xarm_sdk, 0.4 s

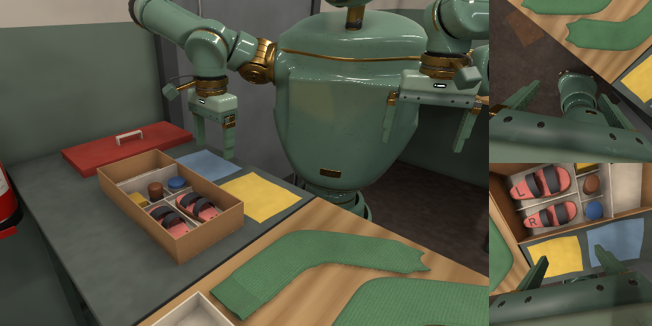R 428 -238 126, 0 0 -100, -45 -89 0, 88. L 371 162 182, 0 0 -100, 0 -100 0, 110. Base. Camera 975 44 414, -82 -32 -47, -36 93 0
right.set_servo_cartesian([428.2, -238.2, 126.5, 179.9, -0.1, -26.5])
right.set_gripper_position(681)
left.set_servo_cartesian([370.6, 162.1, 182.5, -180.0, 0.1, 0.1])
left.set_gripper_position(850)
base.move(0.0, 0.0, 0.0)

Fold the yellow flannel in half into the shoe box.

right.set_servo_cartesian([427.8, -238.7, 126.6, 179.9, -0.2, -26.5])
left.set_servo_cartesian([369.9, 161.7, 182.8, -180.0, 0.0, 0.1])
base.move(-25.2, 73.3, 0.0)
